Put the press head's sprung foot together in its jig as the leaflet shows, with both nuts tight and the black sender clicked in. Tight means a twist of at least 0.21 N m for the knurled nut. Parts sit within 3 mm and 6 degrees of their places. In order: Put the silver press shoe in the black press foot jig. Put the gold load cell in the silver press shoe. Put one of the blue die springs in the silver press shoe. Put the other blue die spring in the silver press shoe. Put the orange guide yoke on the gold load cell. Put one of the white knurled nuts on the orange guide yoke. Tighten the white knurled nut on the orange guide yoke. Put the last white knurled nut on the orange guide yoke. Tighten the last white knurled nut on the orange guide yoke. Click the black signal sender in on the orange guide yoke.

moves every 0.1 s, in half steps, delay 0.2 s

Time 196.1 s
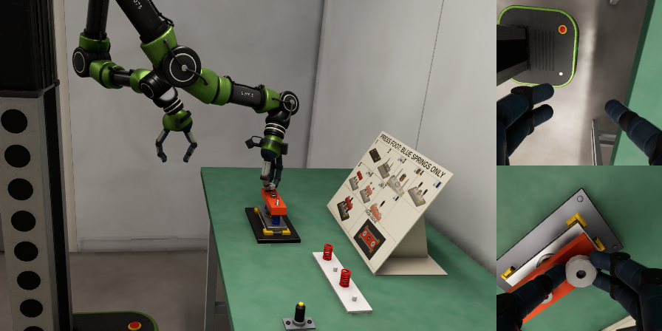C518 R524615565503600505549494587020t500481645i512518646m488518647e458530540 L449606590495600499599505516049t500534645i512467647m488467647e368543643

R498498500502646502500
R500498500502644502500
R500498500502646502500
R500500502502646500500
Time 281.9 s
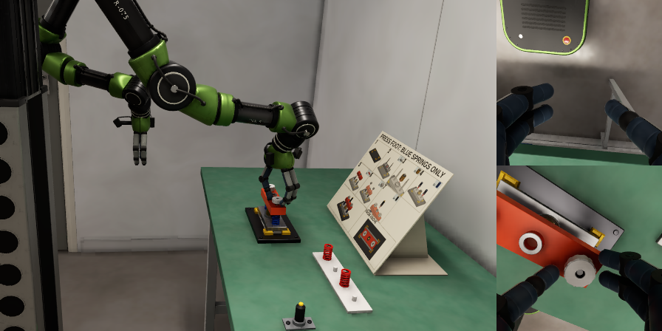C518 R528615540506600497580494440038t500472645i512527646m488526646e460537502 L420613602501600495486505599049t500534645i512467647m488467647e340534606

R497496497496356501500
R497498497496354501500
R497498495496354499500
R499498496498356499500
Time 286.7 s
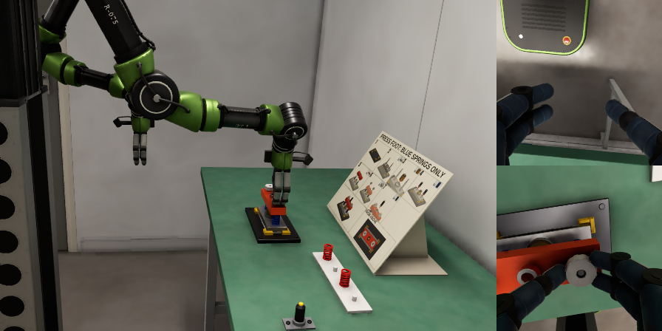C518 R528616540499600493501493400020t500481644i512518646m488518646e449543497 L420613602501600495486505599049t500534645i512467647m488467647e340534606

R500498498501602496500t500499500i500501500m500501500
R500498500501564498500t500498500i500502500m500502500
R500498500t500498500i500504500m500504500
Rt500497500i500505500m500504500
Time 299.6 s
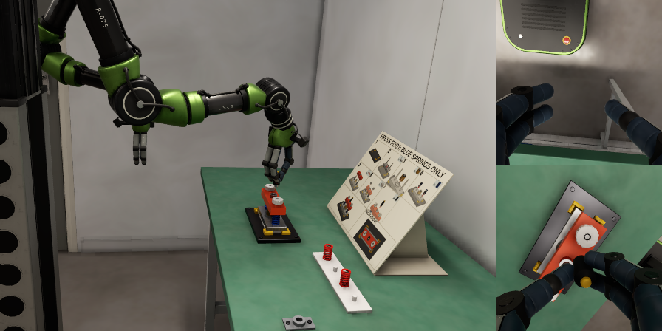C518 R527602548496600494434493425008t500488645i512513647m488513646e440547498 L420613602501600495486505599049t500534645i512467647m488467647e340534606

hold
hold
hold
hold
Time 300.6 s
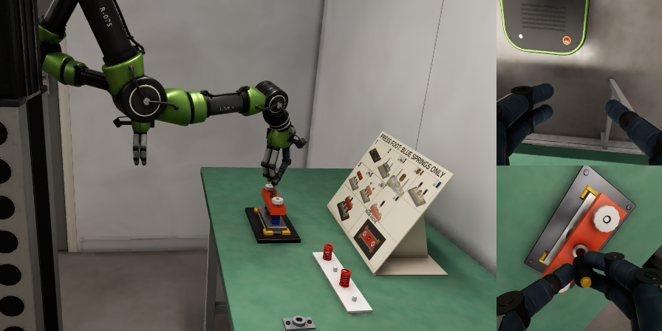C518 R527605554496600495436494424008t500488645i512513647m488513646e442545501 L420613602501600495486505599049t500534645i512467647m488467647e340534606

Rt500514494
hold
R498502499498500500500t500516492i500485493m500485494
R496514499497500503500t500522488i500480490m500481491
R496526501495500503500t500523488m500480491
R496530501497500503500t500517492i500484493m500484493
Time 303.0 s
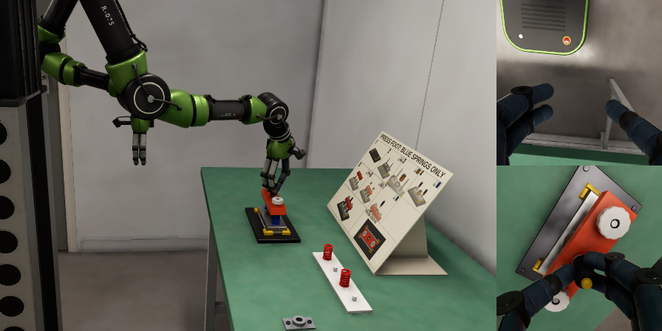C518 R527613554494600493436491424007t500489644i512513646m488512646e444544502 L419613602501600495486505599049t500534645i512467647m488467647e340534605

R496492499
hold
R498494499
hold
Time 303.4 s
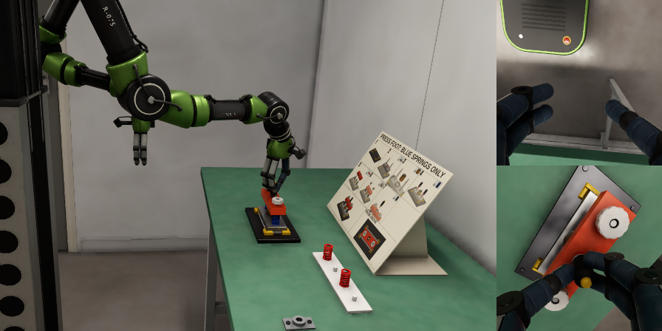C518 R526612554494599492436490424007t500489644i512513646m488512646e444545502 L420613602501600495486505599049t500534645i512467647m488467647e340534606

hold
R498496499t500517492i500485494m500485494
R498498499t500506498i500495498m500495498
Rt500499500i500501500m500501500
R498494499t500498500i500502500m500502500
R498476499t500497500i500503500m500503500
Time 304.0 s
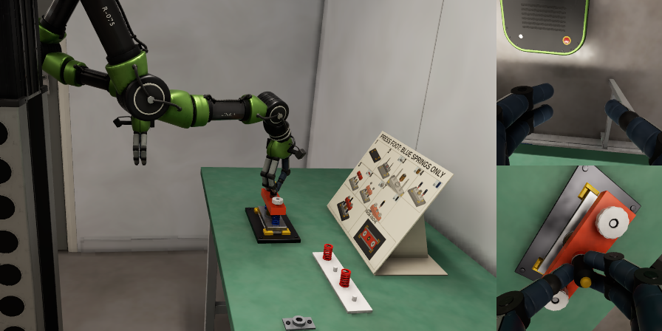C518 R527612554494600492436490424008t500488645i512513646m488512646e444545502 L420612602501600495486505599049t500534645i512467647m488467647e340534606

R498452499t500497500i500504500m500504500
R498430499t500493500i500507500m500507500
R496422493i500505500
R493440471t500495500
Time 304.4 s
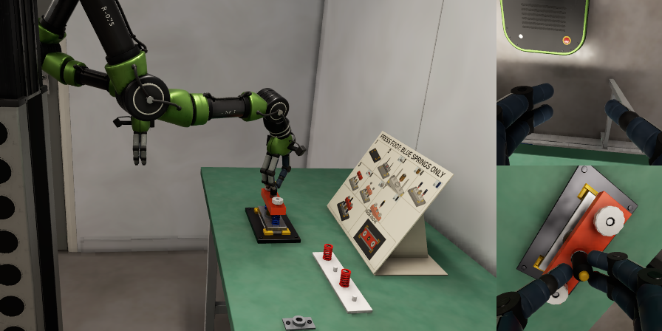C518 R526609554494600492436490424015t500484645i512517647m488516647e443545502 L420613602501600495486505599049t500534645i512467647m488467647e340534606

R486466442
R476492407
R470504380
R465510360
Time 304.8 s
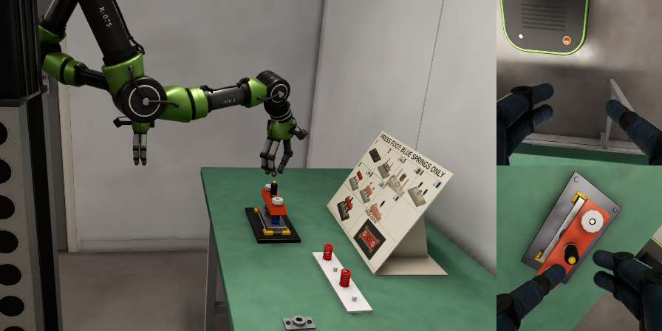C518 R525598548494600493436490424027t500478645i512522647m488521647e439547498 L420613602501600495486505599049t500534645i512467647m488467647e340534605

R464512354
R465512360
R468510372
R474508399
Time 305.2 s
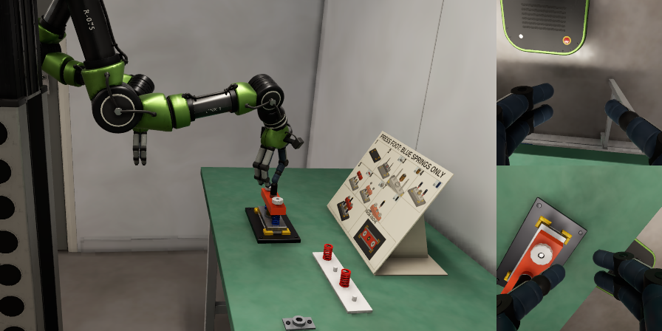C518 R520599527494600493436491424027t500478645i512522647m488522647e431550490 L420612602501600495486505599049t500534645i512467647m488467647e340534605

R481506428
R489504462
hold
hold
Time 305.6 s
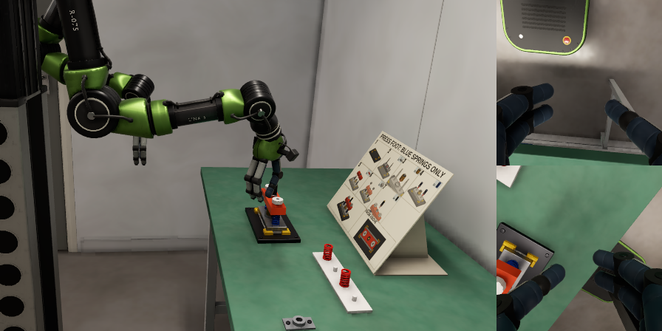C518 R516601507494600493436491424027t500478645i512522647m488522647e423551486 L420612602501600495486505599049t500534645i512467647m488467647e340534605

hold
hold
hold
hold
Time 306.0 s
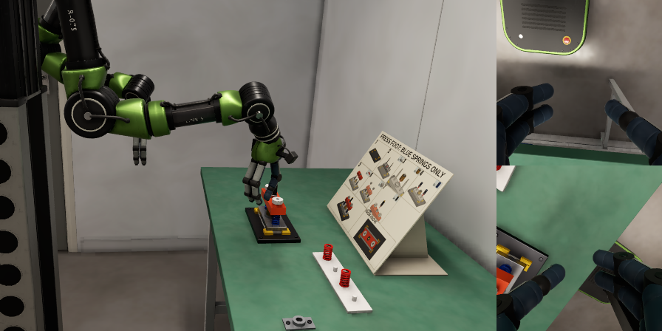C518 R515601505494600492436490424027t500478645i512522647m488522647e422552485 L420612602501600495486505599049t500534645i512467647m488467647e340534606

hold
hold
hold
hold
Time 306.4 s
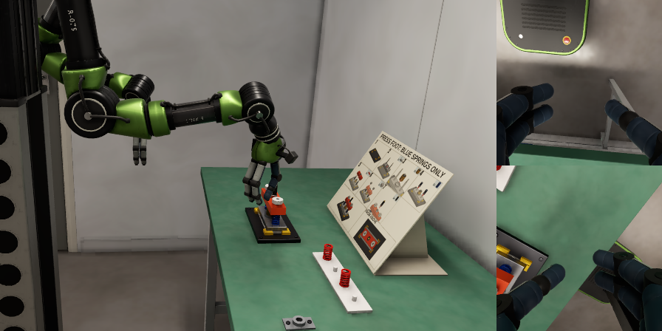C518 R515601505494600492436490424027t500478645i512522647m488522647e422552485 L420612602501600495486505599049t500534645i512467647m488467647e340534606

hold
hold
hold
hold
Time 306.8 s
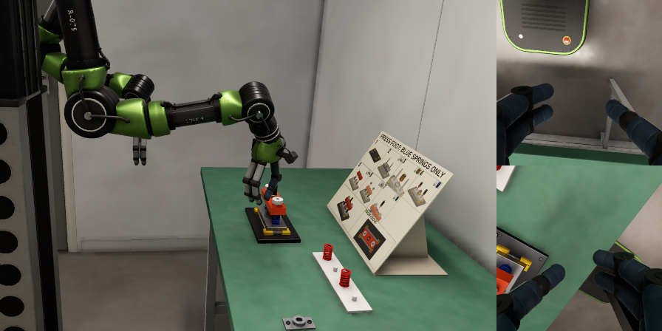C518 R515601505494600492436490424027t500478645i512522647m488522647e422552485 L420612602501600495486505599049t500534645i512467647m488467647e340534606

done
